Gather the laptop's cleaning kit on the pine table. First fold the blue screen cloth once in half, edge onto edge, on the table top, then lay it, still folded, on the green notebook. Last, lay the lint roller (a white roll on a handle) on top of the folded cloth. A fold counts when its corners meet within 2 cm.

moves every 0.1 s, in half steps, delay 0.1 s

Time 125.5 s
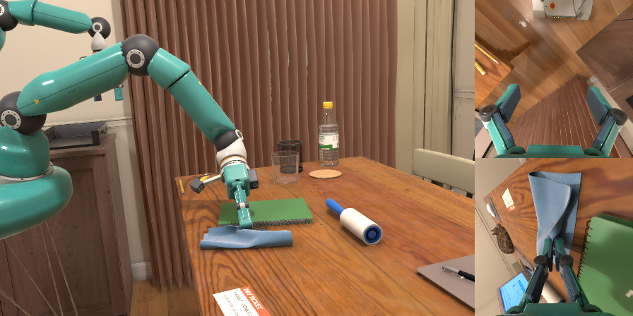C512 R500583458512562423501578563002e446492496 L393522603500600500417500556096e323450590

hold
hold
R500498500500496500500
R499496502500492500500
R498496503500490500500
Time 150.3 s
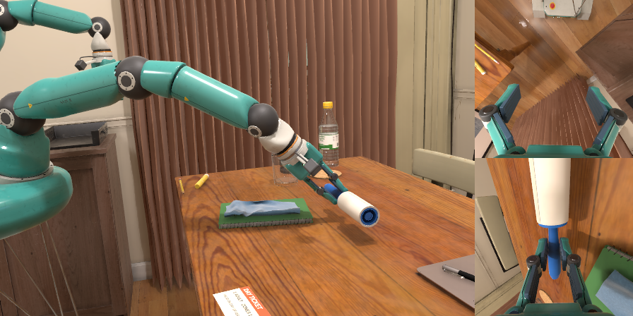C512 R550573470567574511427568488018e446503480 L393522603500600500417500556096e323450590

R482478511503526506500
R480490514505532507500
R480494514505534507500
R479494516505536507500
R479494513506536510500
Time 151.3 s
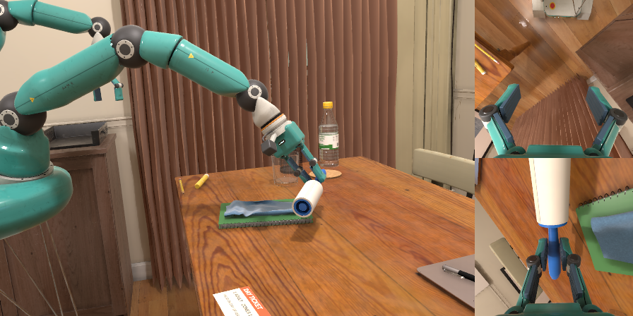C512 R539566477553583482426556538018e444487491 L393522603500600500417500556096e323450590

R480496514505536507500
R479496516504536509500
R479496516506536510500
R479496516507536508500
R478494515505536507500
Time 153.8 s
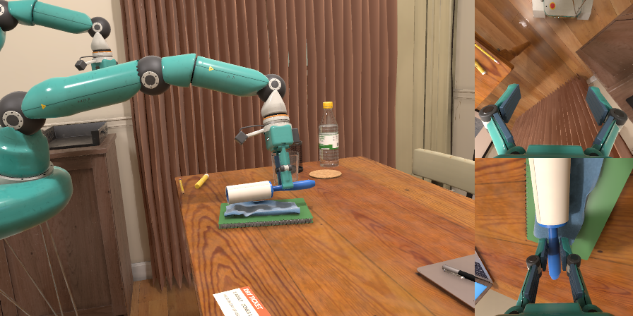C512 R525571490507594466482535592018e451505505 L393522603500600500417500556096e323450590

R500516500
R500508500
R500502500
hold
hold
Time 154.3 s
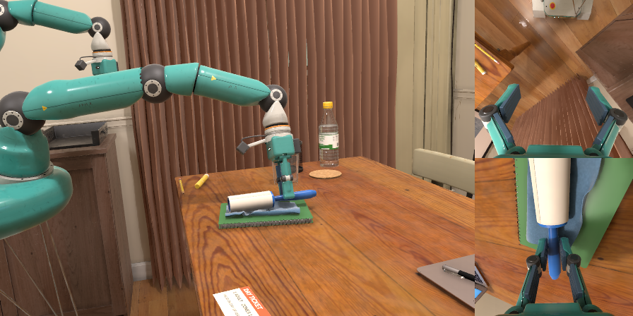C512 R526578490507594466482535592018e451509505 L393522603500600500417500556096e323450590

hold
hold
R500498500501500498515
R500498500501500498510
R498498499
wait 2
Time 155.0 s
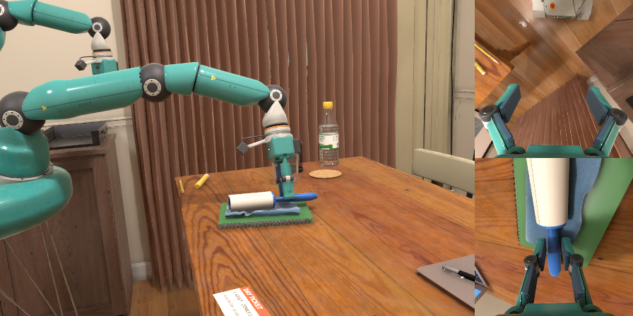C512 R526578490507594466482534592024e451508505 L393522603500600500417500556096e323450590

hold
hold
R499490502
R499480506500500500503
R498466511
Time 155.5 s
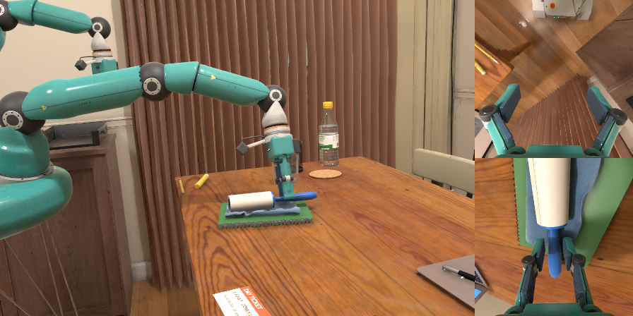C512 R525577490507594466482534592028e451507505 L393522603500600500417500556096e323450590

R495452516500500500522
R485438514
R471432511500500500540
R458424508500500500534
R450422506501500503535
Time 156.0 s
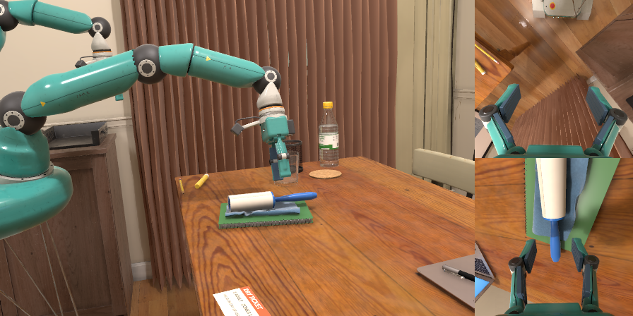C512 R522565494508594466482535592061e448494505 L393522603500600500417500556096e323450590

R454432503
R466452503
R481474501
R494488499
R498496499500500500500
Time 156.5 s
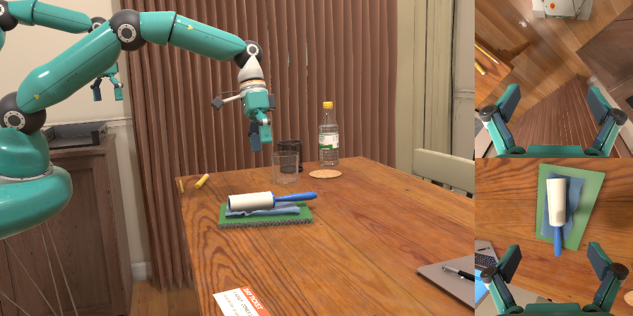C512 R512550495507594466482534592096e440477503 L393522603500600500417500556096e323450590

hold
hold
hold
hold
hold
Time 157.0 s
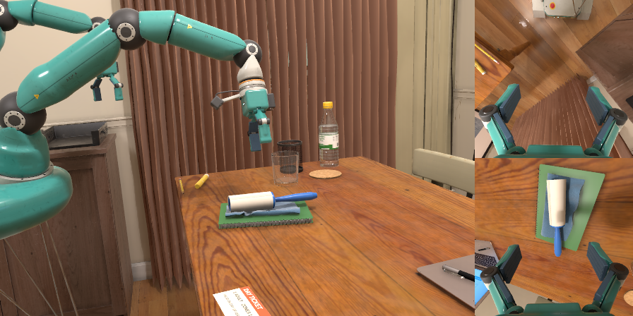C512 R512550495507594466482534592096e440476503 L393522603500600500417500556096e323450590

hold
hold
hold
hold
hold
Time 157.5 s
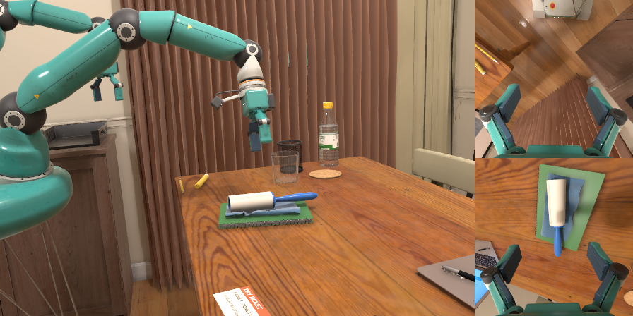C512 R512550495507594466482534592096e440476503 L393522603500600500417500556096e323450590

hold
hold
hold
hold
hold
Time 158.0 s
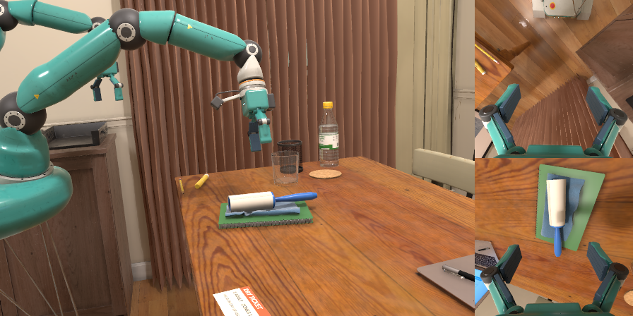C512 R512550495507594466482534592096e440476503 L393522603500600500417500556096e323450590

hold
hold
hold
hold
hold
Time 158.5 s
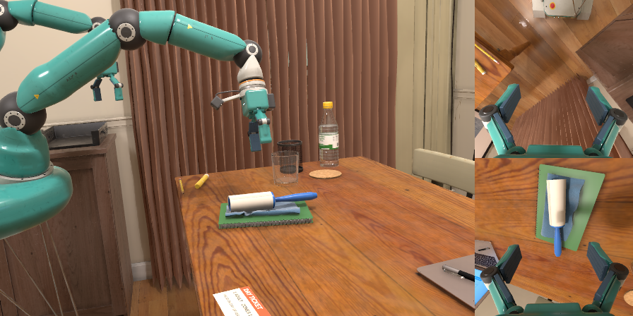C512 R512550495507594466482534592096e440476503 L393522603500600500417500556096e323450590

hold
hold
hold
hold
hold
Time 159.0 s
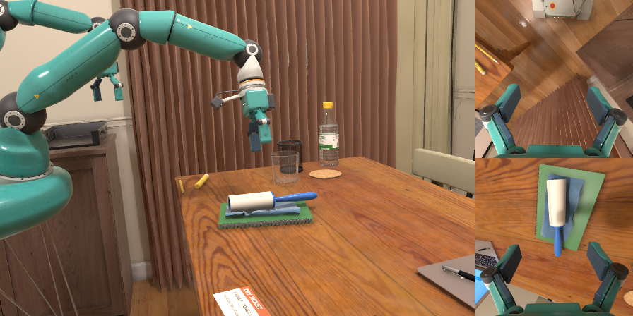C512 R512550495507594466482534592096e440476503 L393522603500600500417500556096e323450590

hold
hold
hold
hold
hold
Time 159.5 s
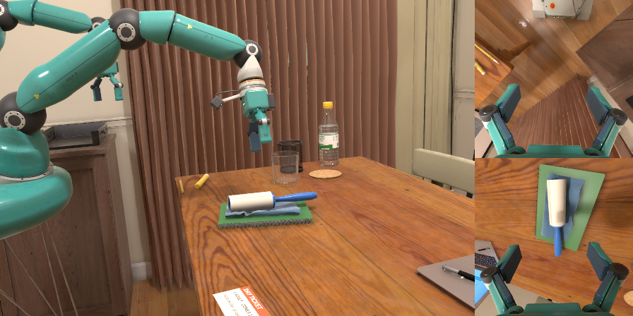C512 R512550495507594466482534592096e440476503 L393522603500600500417500556096e323450590

done
